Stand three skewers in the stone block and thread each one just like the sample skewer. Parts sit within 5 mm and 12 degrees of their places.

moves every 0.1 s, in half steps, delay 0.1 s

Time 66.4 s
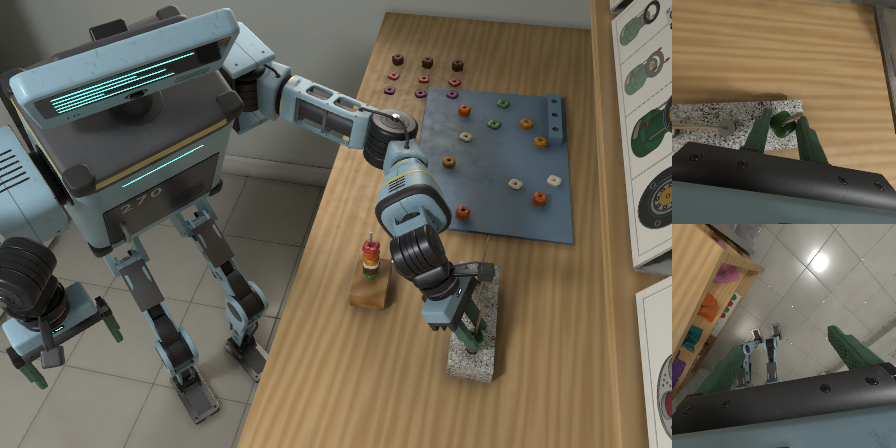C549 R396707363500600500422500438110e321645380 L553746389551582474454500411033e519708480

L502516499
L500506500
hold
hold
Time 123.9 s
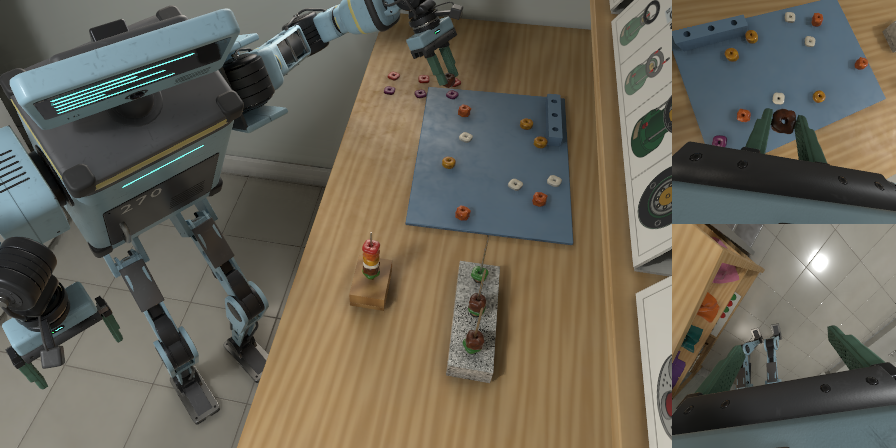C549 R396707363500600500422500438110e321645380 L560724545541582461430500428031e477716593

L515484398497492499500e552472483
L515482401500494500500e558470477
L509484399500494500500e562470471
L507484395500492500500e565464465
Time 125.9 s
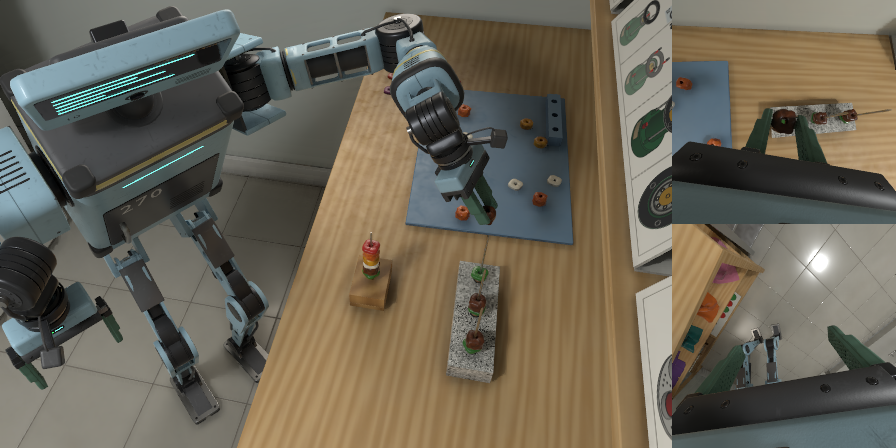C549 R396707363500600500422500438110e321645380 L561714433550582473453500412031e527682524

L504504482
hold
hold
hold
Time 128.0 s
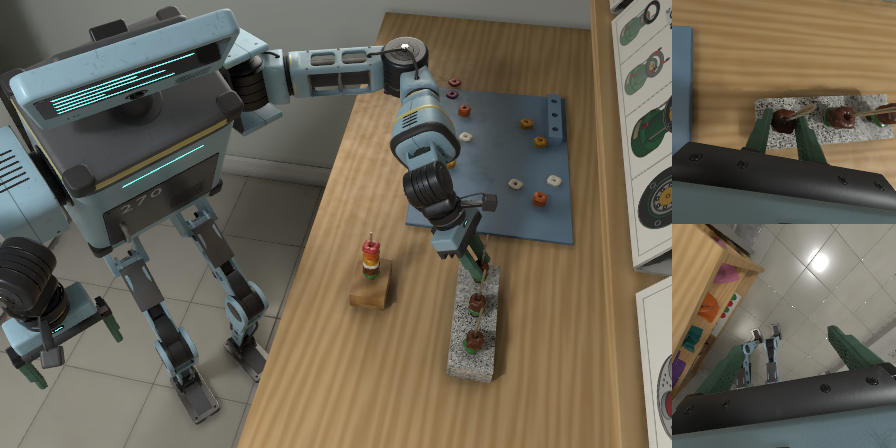C549 R396707363500600500422500438110e321645380 L562746428551582473454500411031e529692520

L498502501500500500517
L501502502
hold
hold
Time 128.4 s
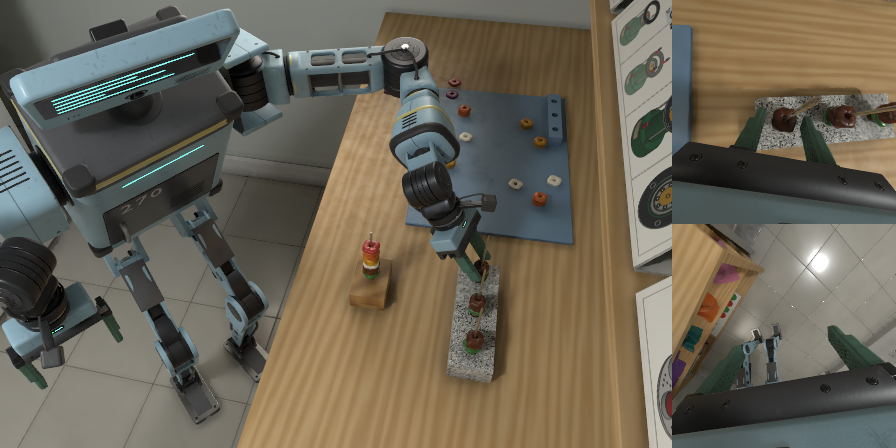C549 R396707363500600500422500438110e321645380 L561746428551582473454500411048e529693520

L493496504
L483492511
L477486525
L473480545500502500500
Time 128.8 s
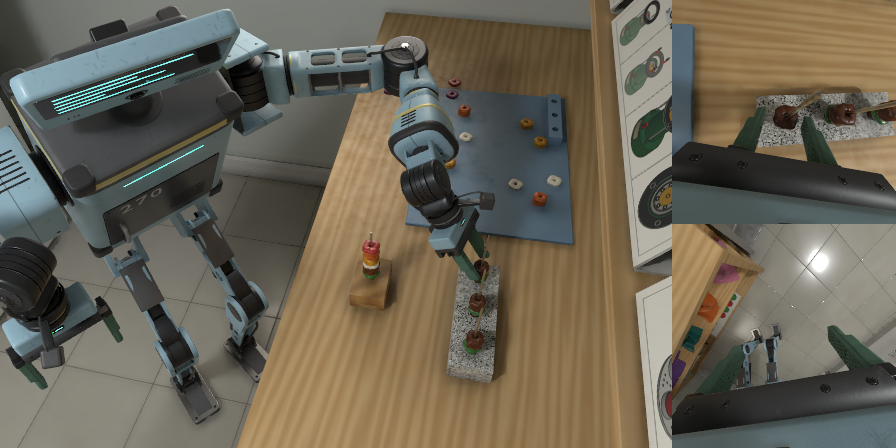C549 R396707363500600500422500438110e321645380 L560745430551582473454500411048e529692521

L485478568501506502500
L506482587501508502500
L526486595500508500500
L539490595500510500500
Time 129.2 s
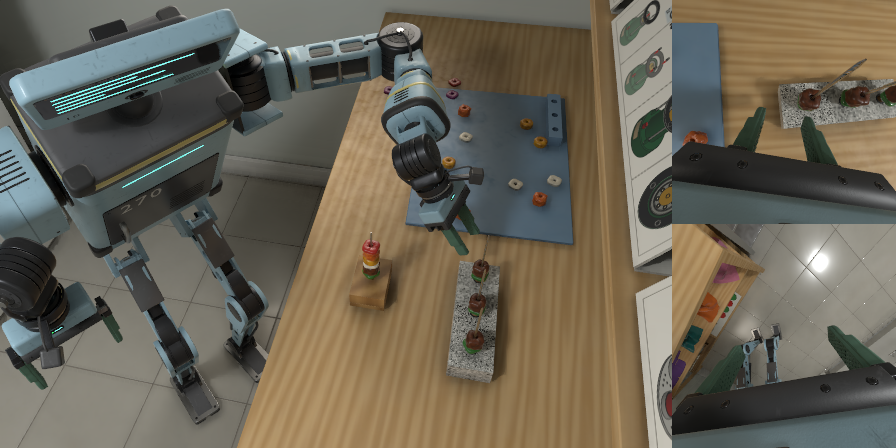C549 R396707363500600500422500438110e321645380 L558740446550582471450500414048e526693542

L550494589500510500500
L555496586500510500500
L557500586500510500500
L560506582500510500500
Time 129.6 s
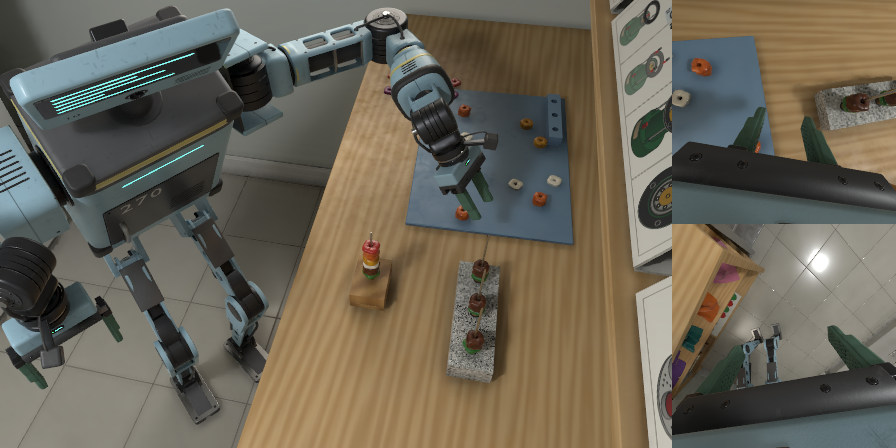C549 R396707363500600500422500438110e321645380 L569739466547582467443500418048e518696559

L561510581500510500500
L562512583500510500500
L560516584500510500500
L561522581500510500500
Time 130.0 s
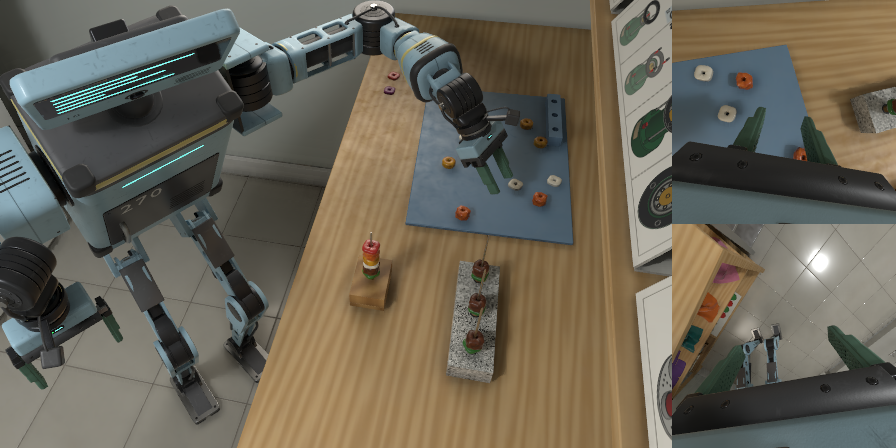C549 R396707363500600500422500438110e321645380 L583741484544582463437500422048e513697568

L555528569500510500500
L541536549502508499500
L526536529502506499500
L514532513
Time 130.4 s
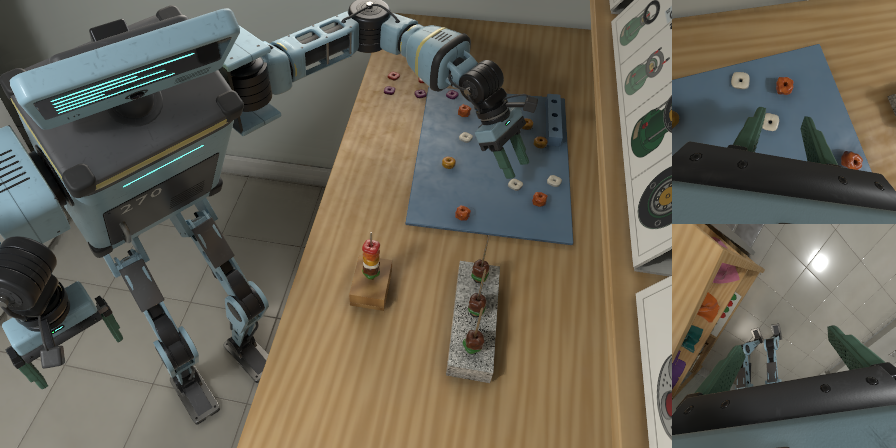C549 R396707363500600500422500438110e321645380 L593748497542582461432500427048e512697569

L505522504
hold
hold
hold
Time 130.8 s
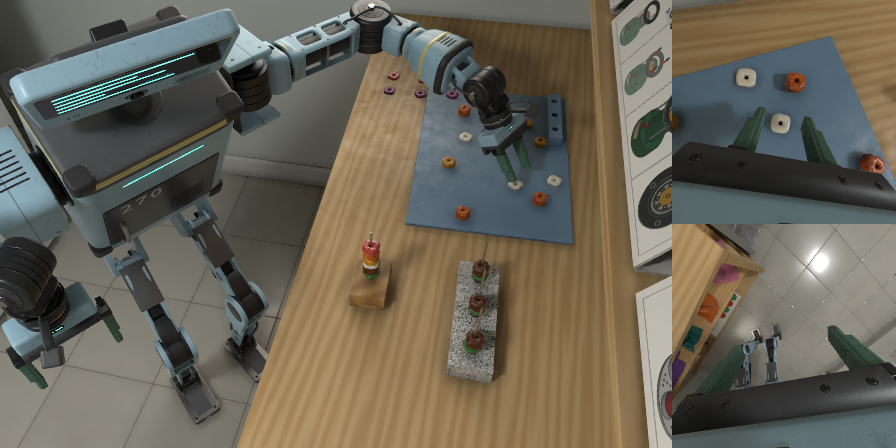C549 R396707363500600500422500438110e321645380 L594752498541582461431500427048e512698568

L504518500
L508536498500498500500
L505538497
L502530499
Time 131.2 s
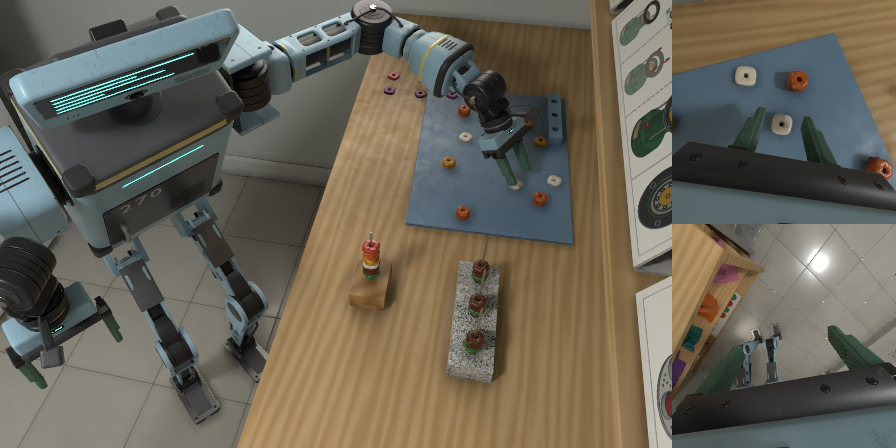C549 R396707363500600500422500438110e321645380 L595757498542582461432500427048e514698567

L500520500
L497512499
hold
L500500500
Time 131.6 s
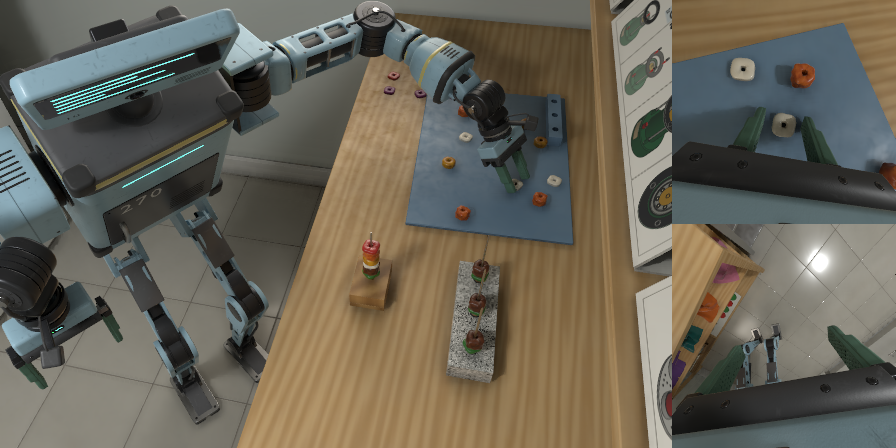C549 R396707363500600500422500438110e321645380 L595761498542582461432500427048e514698566

L502500499500500500475
hold
hold
hold
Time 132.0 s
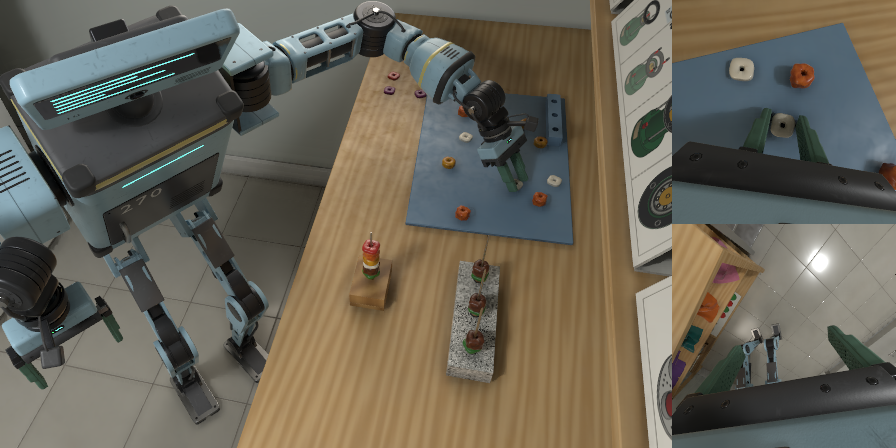C549 R396707363500600500422500438110e321645380 L595761498542582461432500427032e514698566

L498492501
L497476499
L495454496500498500500
L495432489
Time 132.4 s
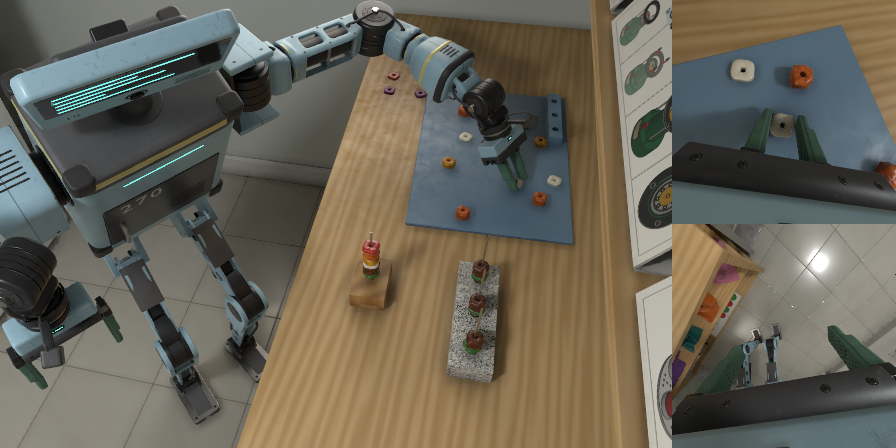C549 R396707363500600500422500438110e321645380 L595757498542582461432500427032e513698567

L491420478500496500500
L484416463500494500500
L476420449500494500500
L474422435500494500500
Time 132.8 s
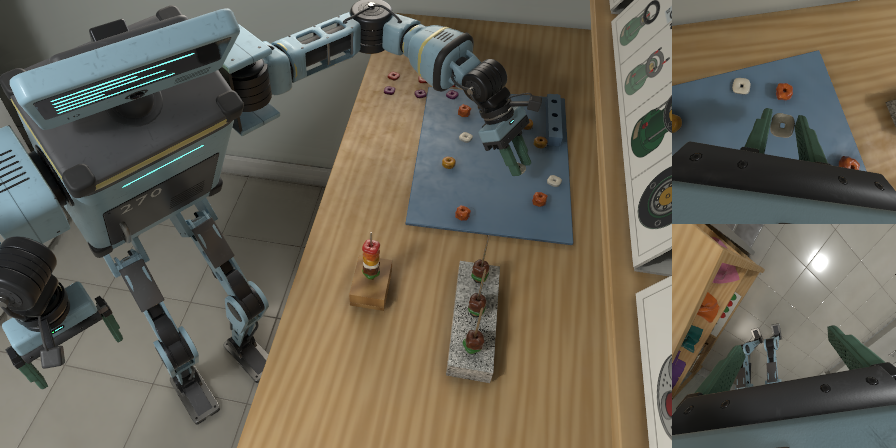C549 R396707363500600500422500438110e321645380 L592740492543582462435500424032e514696566

L471432425500494500500
L467444418500494500500
L463454413500494500500
Re500500500 L458460409500494500500e529482443
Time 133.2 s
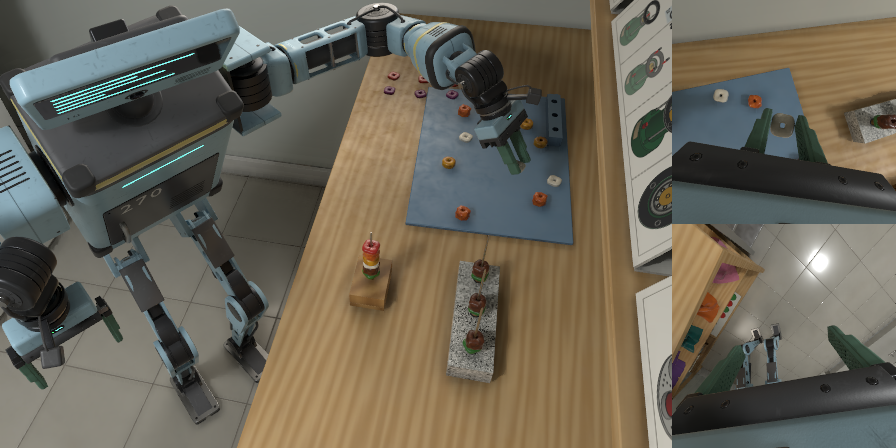C549 R396707363500600500422500438110e321645380 L585726475545582464438500421032e520695557

L457464403500494500500
L462466403500494500500
L464474402500494500500
L463476405500494500500
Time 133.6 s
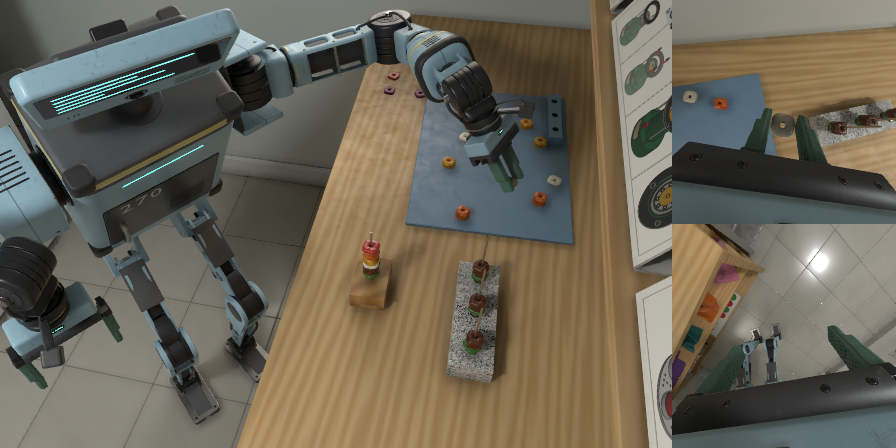C549 R396707363500600500422500438110e321645380 L576718454547582467442500418032e526690541

L462480403500496500500
L463486400500496500500e509478408
L464490397500494500500e506476405
L464490399499494498500
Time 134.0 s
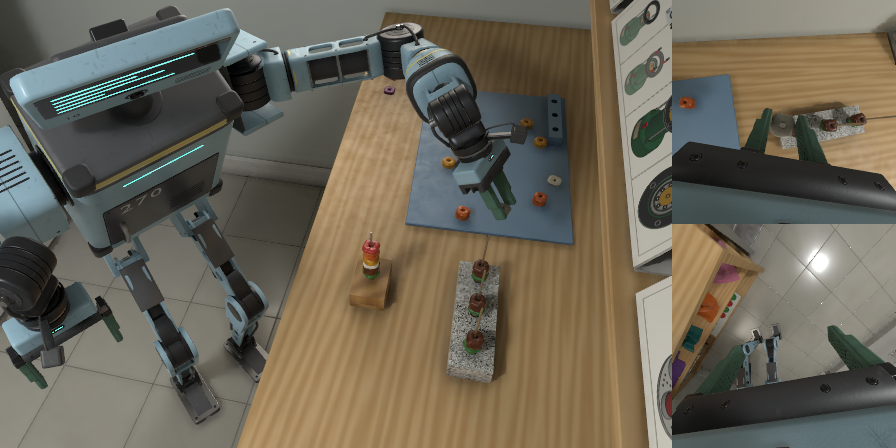C549 R396707363500600500422500438110e321645380 L569715435548582469445500417032e528687526

L465496404500494500500
L463496405498494501500
L464500406500494500500
L465506405499494498500
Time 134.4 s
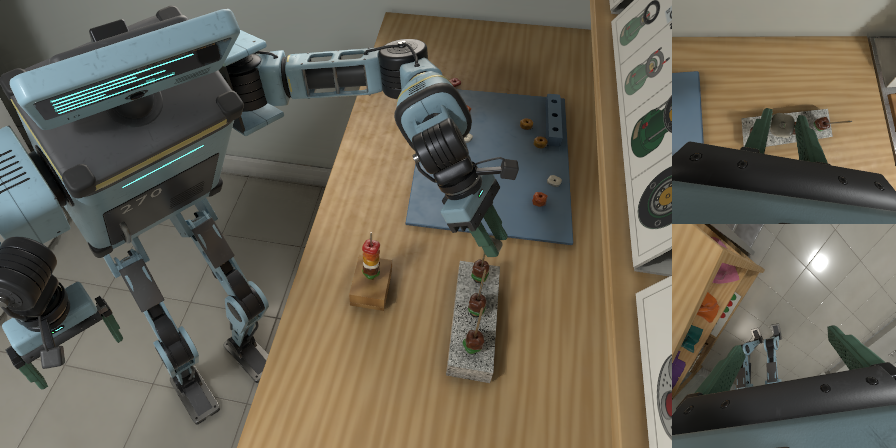C549 R396707363500600500422500438110e321645380 L561713414549582471449500414032e527684505

L473510411499496498500
L483512419500496500500
L492510437
L498510456499498498500
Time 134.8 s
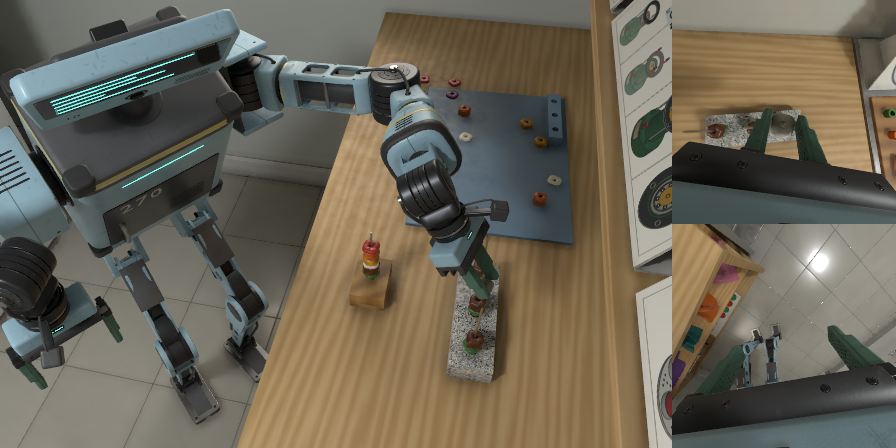C549 R396707363500600500422500438110e321645380 L555715392550582473453500412032e519684481

L502508477
hold
hold
L500500500
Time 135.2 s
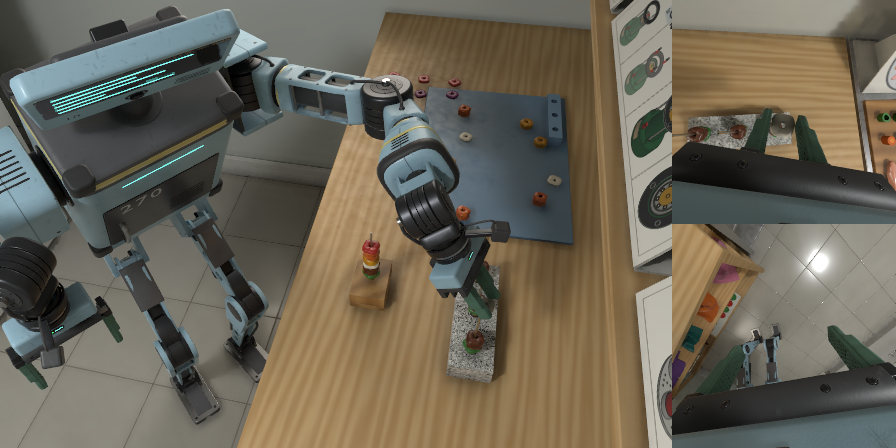C549 R396707363500600500422500438110e321645380 L555717388551582473454500411032e518684478

hold
L498502501
L496504505
L494508505
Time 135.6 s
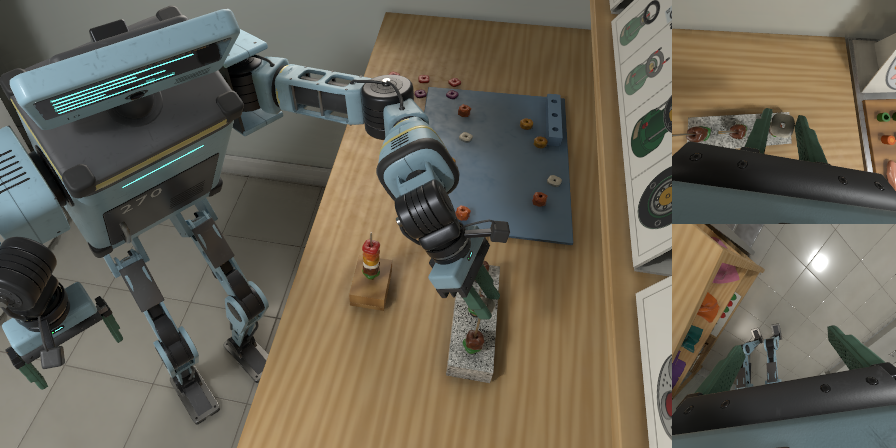C549 R396707363500600500422500438110e321645380 L554717388551582473454500411032e518685479

L497516504
L499528503
L500540500
L500556500e505520504
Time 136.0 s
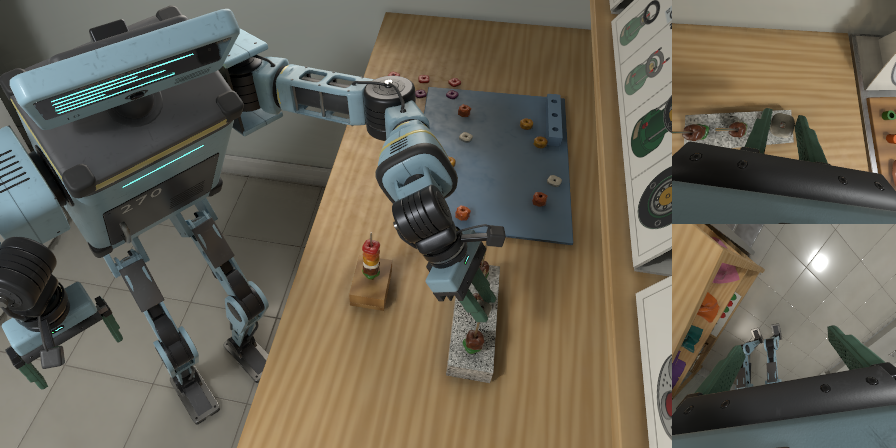C549 R396707363500600500422500438110e321645380 L554723388551582473454500411032e519687480

L500574500e505530506
L500574500e505532504
L500566500
L500540500
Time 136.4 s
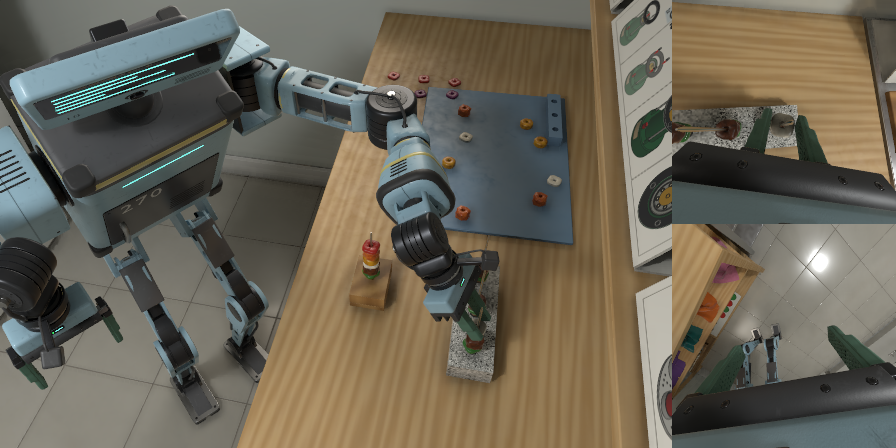C549 R396707363500600500422500438110e321645380 L554738388551582473454500411032e520693480

L499524503
L501510502
hold
hold
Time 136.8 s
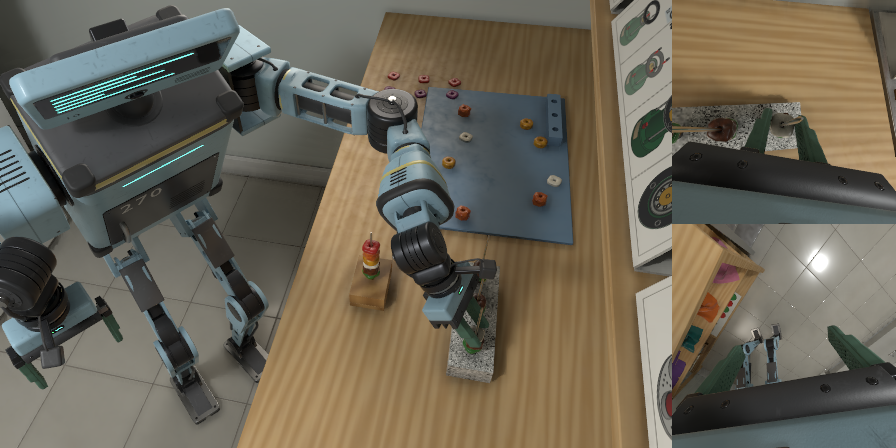C549 R396707363500600500422500438110e321645380 L554741389551582473454500411032e520695481

hold
L500500500501500502516
hold
hold
L498498501
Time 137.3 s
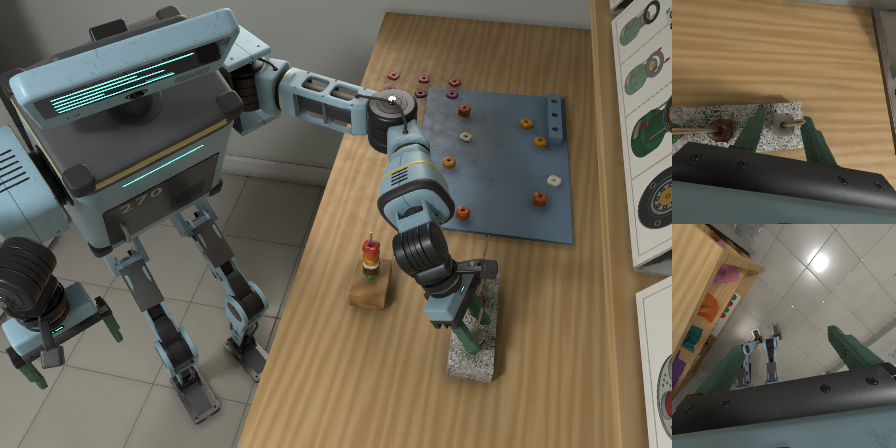C549 R396707363500600500422500438110e321645380 L554741389550582474454500411048e520695480

L491496505
L480490513
L469484527
L460478545
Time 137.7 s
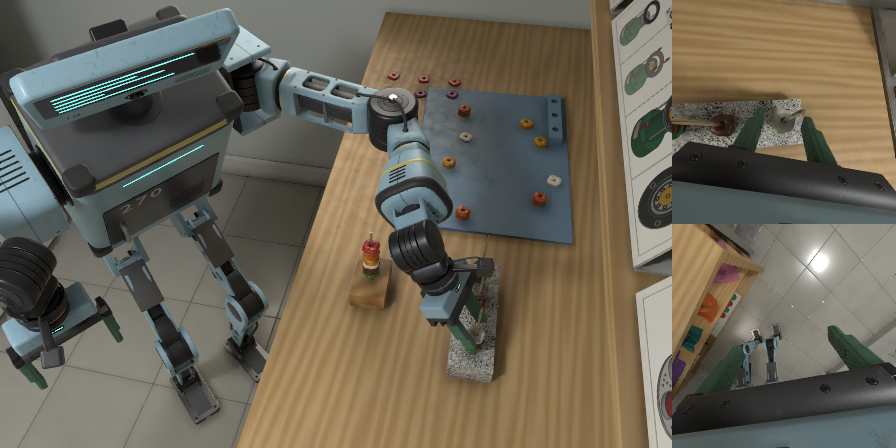C549 R396707363500600500422500438110e321645380 L551740391550582474453500411048e522694484

L462478566500502500500
L468480588
L484482600500502500500e525488597
L500482606e519488605
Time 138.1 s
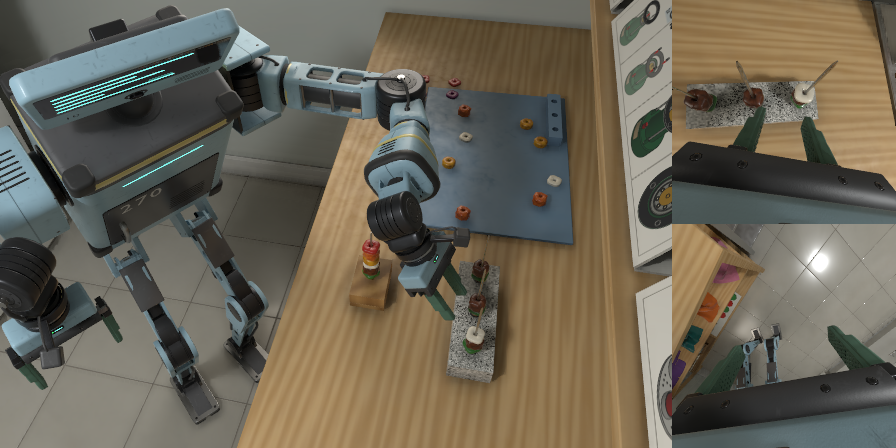C549 R396707363500600500422500438110e321645380 L543735407551582472452500412048e527692502

L513486605501502502500e513498610
L524492605501504502500e505504607
L535498599e498504606
L543502597501502502500e491504601
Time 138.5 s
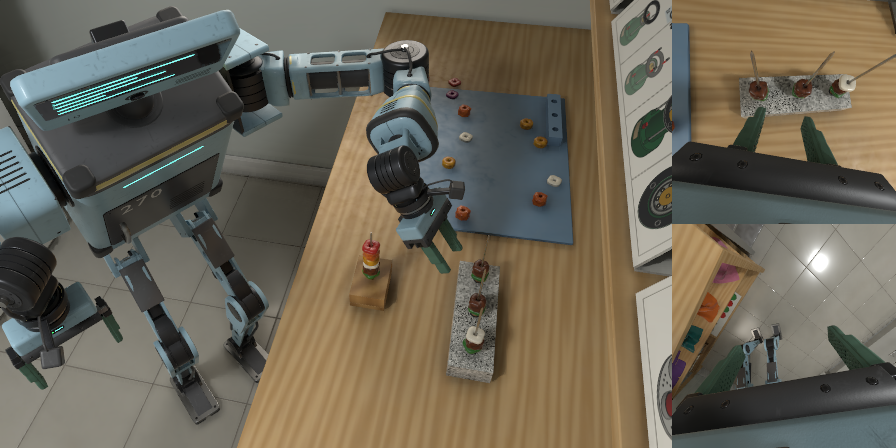C549 R396707363500600500422500438110e321645380 L547732429550582471450499413048e529692525

L549506592501504502500
L553506587
L559506585502502499500
L560504584502502499500
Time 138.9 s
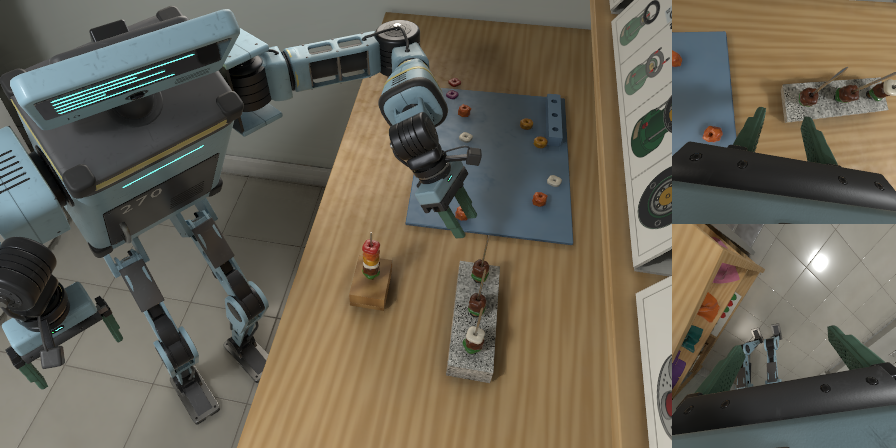C549 R396707363500600500422500438110e321645380 L556733447549582470449499414048e526693541

L563506580500504500500
L567504578
L570506576500502500500
L574510575500502500500
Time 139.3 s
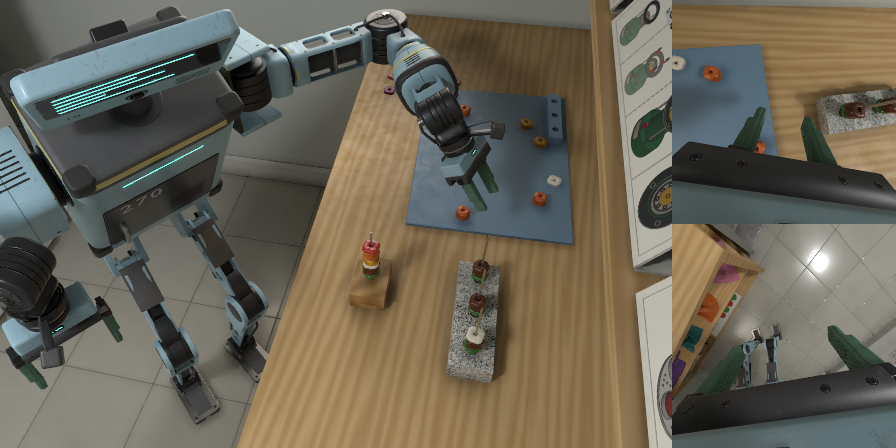C549 R396707363500600500422500438110e321645380 L572734467548582469447500415048e519696557

L578514575500502500500
L582514573500502500500
L583514570499504498500
L583516566
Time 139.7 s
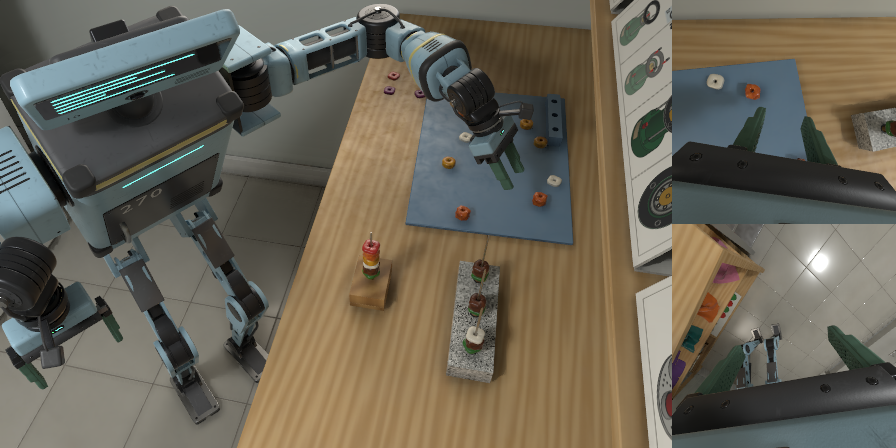C549 R396707363500600500422500438110e321645380 L590737483547582468445499417048e517696562

L584522559500502500500
L585528549
L581536540502502499500e523500461
L567542531e521500458
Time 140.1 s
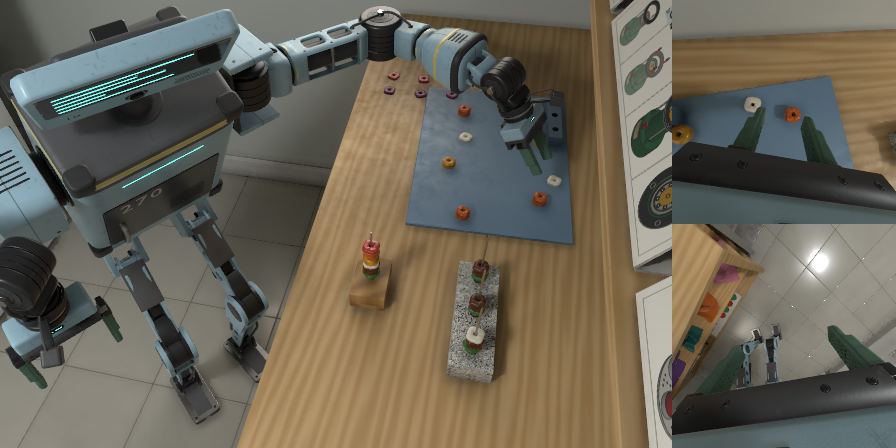C549 R396707363500600500422500438110e321645380 L609743495546582467443499418048e520697556

L548540523499502498500
L524538512
L509524504
hold
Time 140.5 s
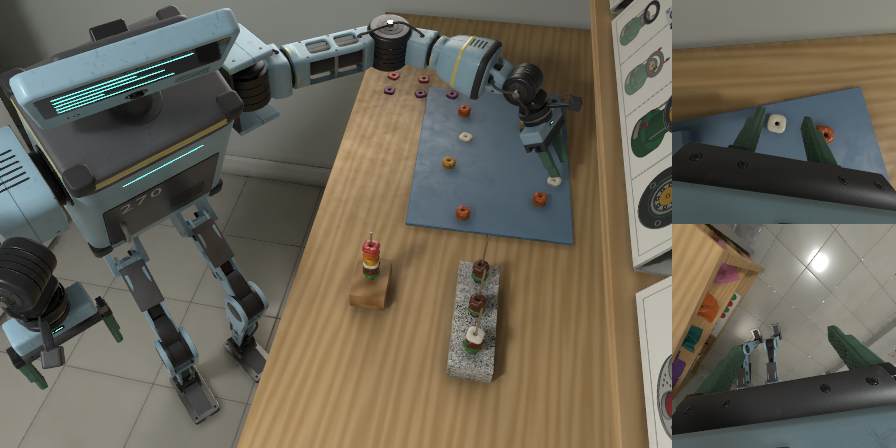C549 R396707363500600500422500438110e321645380 L617751499546582466442499418048e523698551

hold
hold
hold
L498518501500502500500
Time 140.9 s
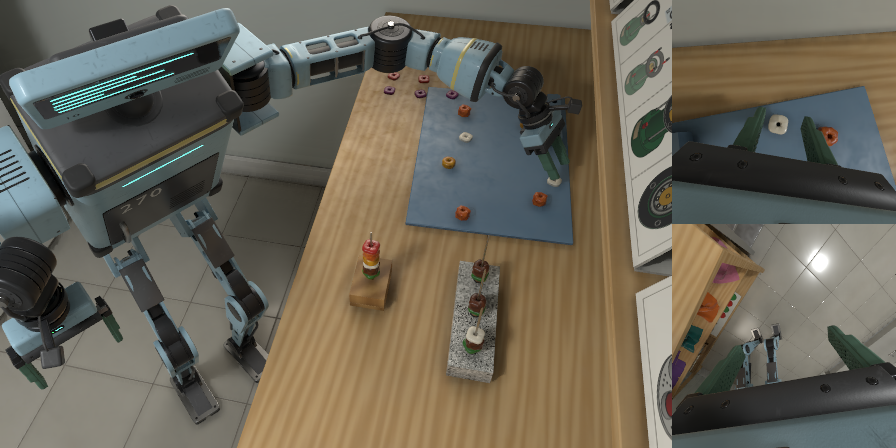C549 R396707363500600500422500438110e321645380 L617751499547582466442499418048e523698551

L497536504
L499540503
L500532500
L500522500
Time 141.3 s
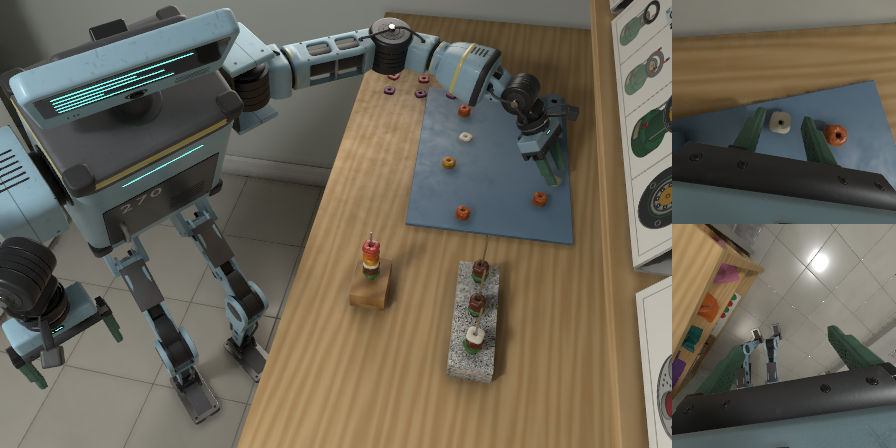C549 R396707363500600500422500438110e321645380 L617757500546582466441499419048e523700550

L501512502
L501506502
L501502502
hold
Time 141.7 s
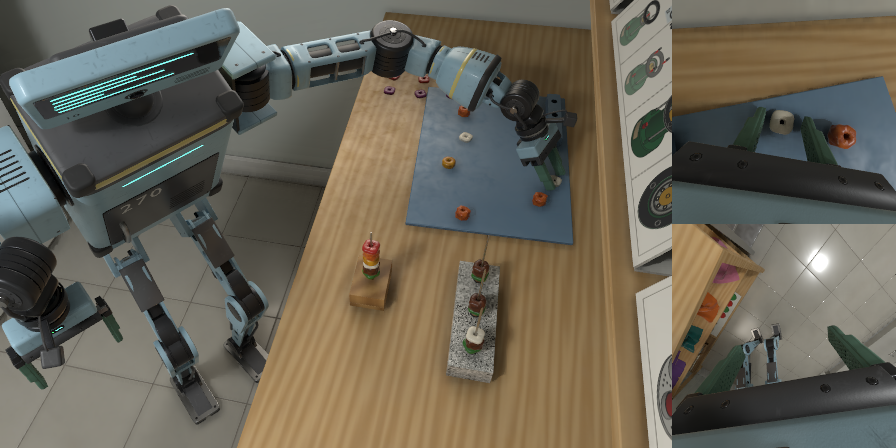C549 R396707363500600500422500438110e321645380 L617761500546582466441499419048e523701550

L501500502502500499476
hold
L500500500500500500500
hold
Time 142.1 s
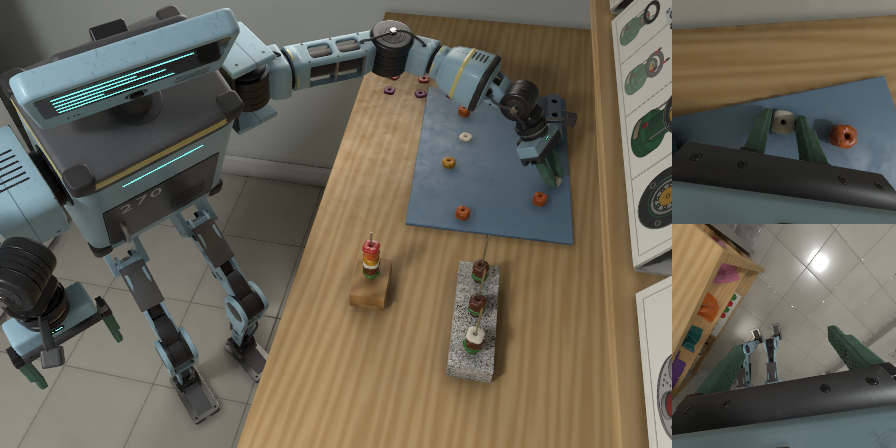C549 R396707363500600500422500438110e321645380 L617761500546582466441500419032e523701550

L500492500
L500476500
L495454496
L492432488500498500500
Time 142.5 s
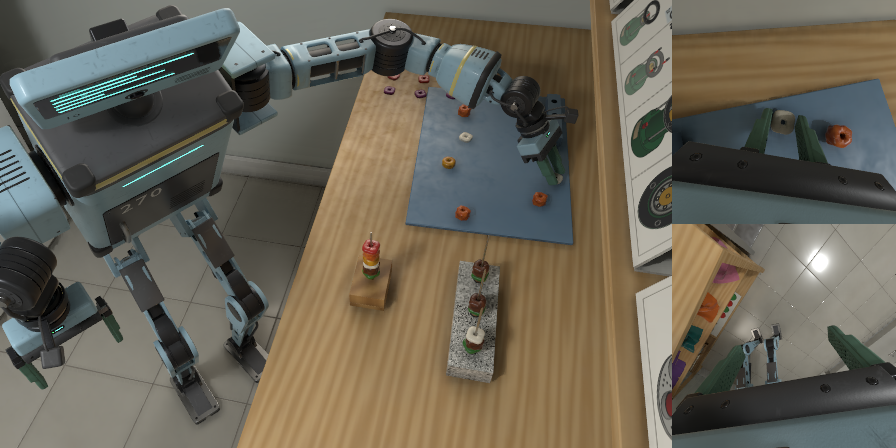C549 R396707363500600500422500438110e321645380 L617755500547582466441500419032e522699551

L486418476
L477412467501498502500
L468414455501496502500
L458422443500496500500
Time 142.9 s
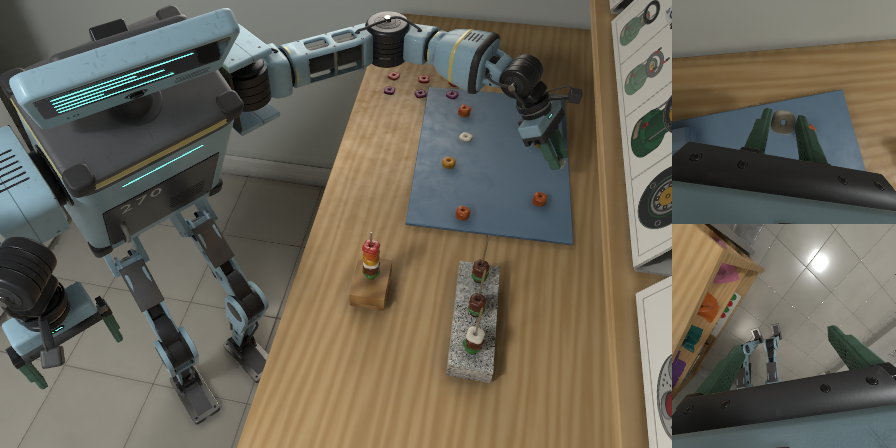C549 R396707363500600500422500438110e321645380 L612737493547582468443500418032e522696553

L449432431500496500500
L449444425
Re498500501 L446454420500498500500e509482478
L440458418500496500500e510480475
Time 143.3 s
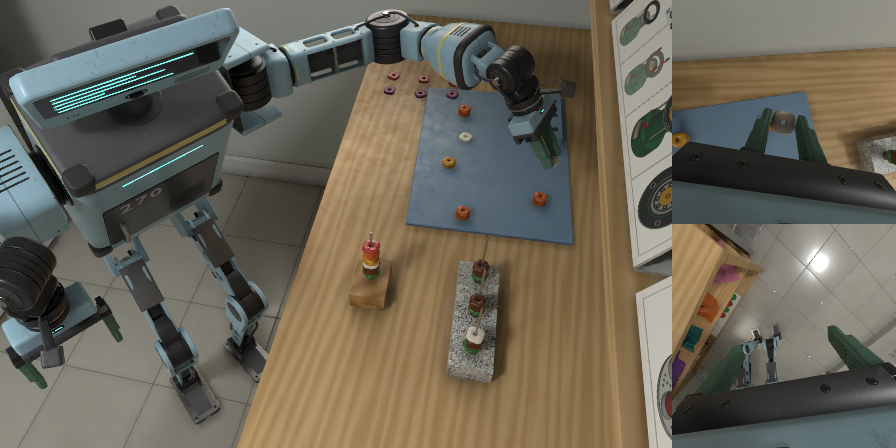C549 R396707363500600500422500438110e321645380 L601724477548582469445500416032e523693550

L438462417e511484468
L437470415498496501500e512486462
L439476415
L440480416501498502500
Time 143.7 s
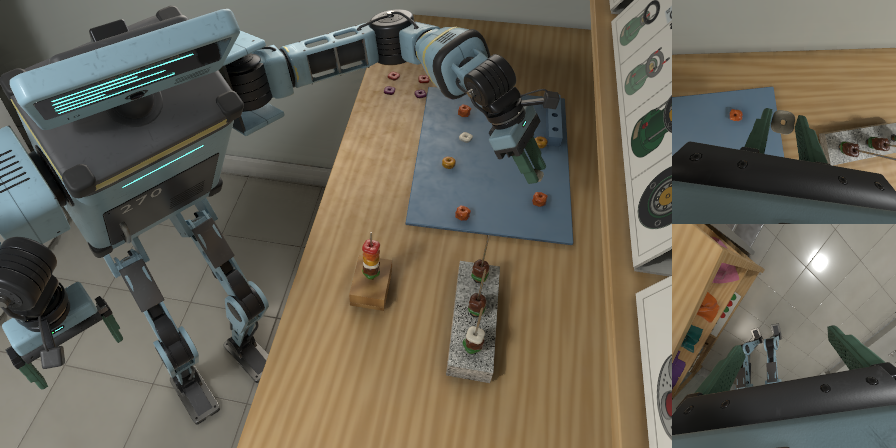C549 R396707363500600500422500438110e321645380 L587717459549582470448500415032e525689542

L439486415501498502500
L438488408500496500500
L438492408e509480433
L439496407500496500500
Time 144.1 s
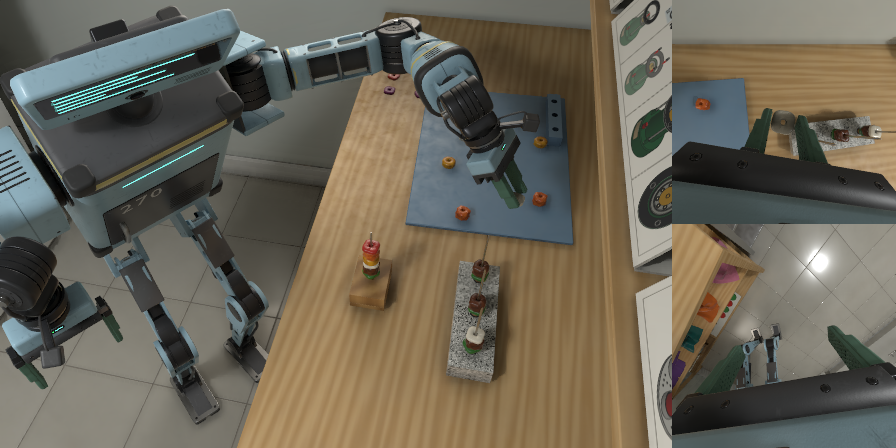C549 R396707363500600500422500438110e321645380 L575714442549582471450500413032e527687532

L442498408
L443502406500498500500
L452504410500496500500
L463510418
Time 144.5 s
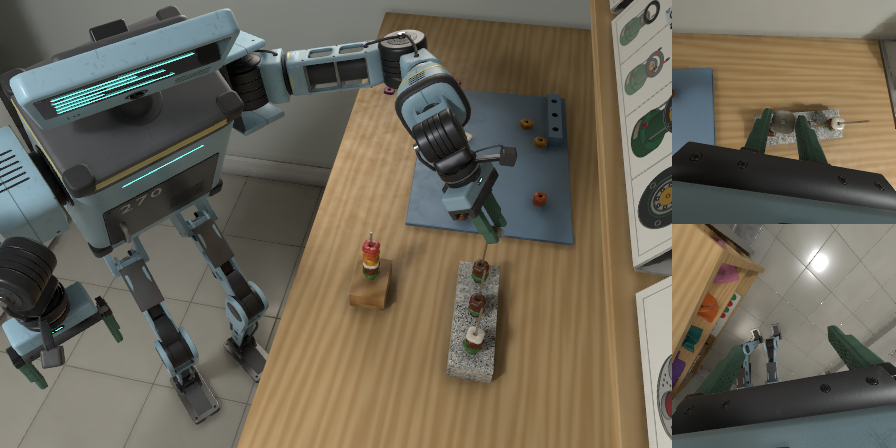C549 R396707363500600500422500438110e321645380 L561714419550582473453500412032e528683510

L476512436
L489510456
L498506474
hold
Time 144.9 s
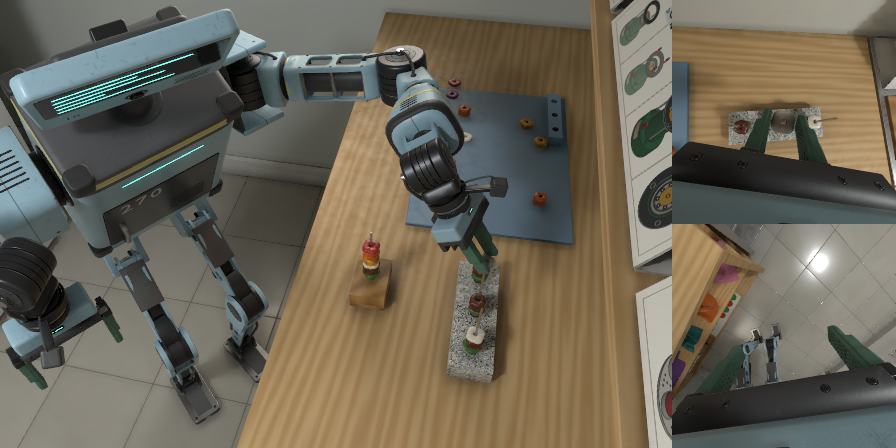C549 R396707363500600500422500438110e321645380 L557716408550582473453500412032e526684499

L499502498
hold
L500500500500498500500
hold
L500500500
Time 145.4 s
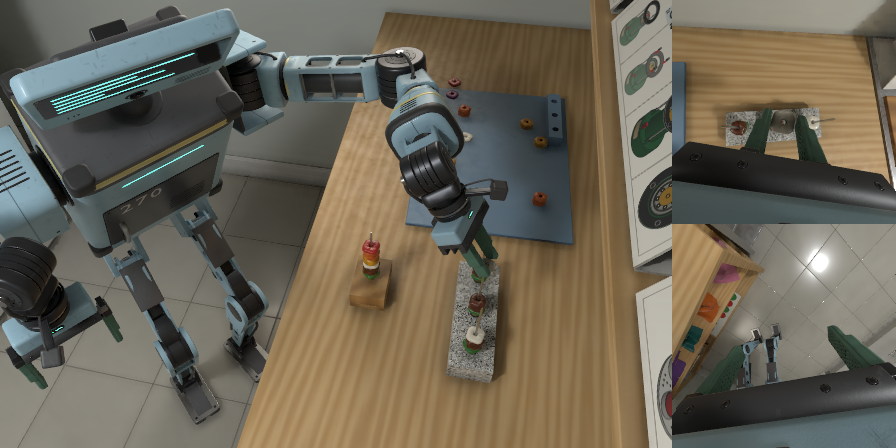C549 R396707363500600500422500438110e321645380 L557716408551582473454500411032e526684499

L501502502e499494507
L501506502
L501512502
L500518500
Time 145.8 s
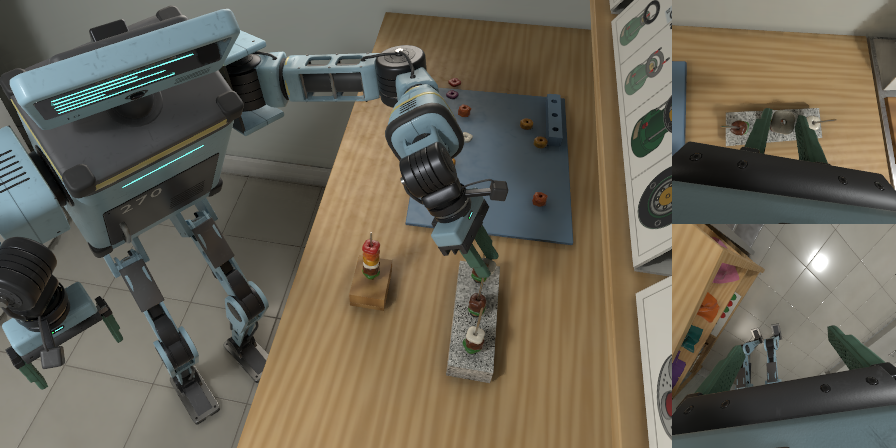C549 R396707363500600500422500438110e321645380 L557717408551582473454500411032e526683500

L499528498
L499542498
L500560500
L501574502
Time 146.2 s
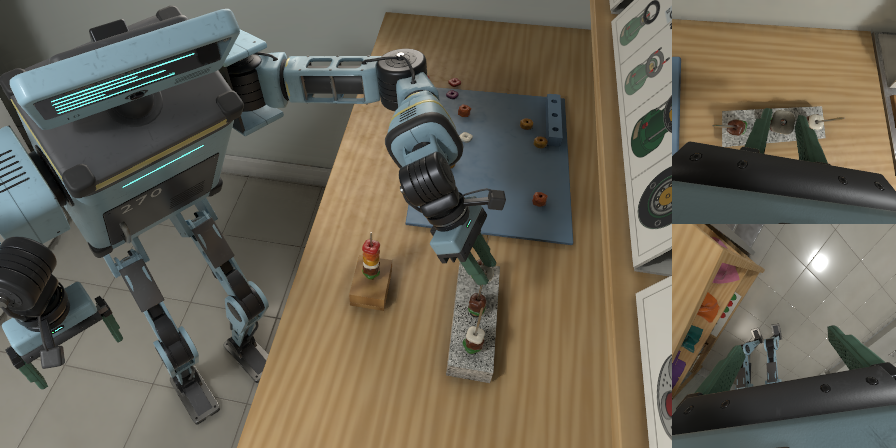C549 R396707363500600500422500438110e321645380 L557723408551582474454500411032e526686500

L501576502
L501562502
L501542502
L501524502
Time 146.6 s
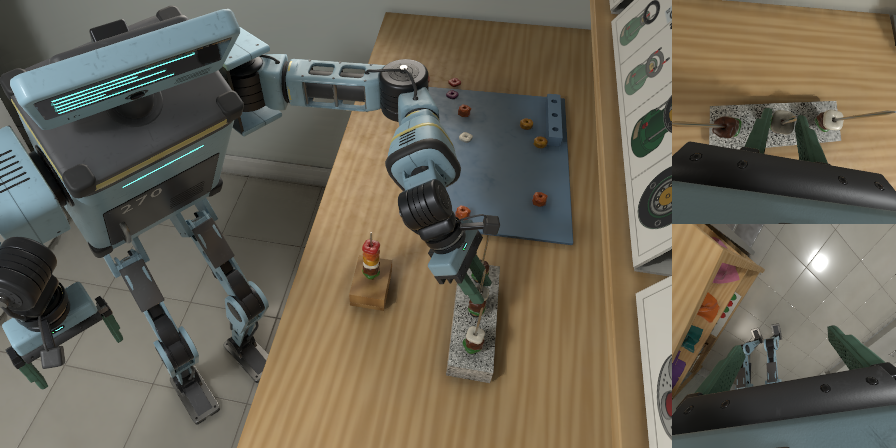C549 R396707363500600500422500438110e321645380 L558740408551582473454500411032e527694500

L501510502
hold
hold
L502502499500500500516
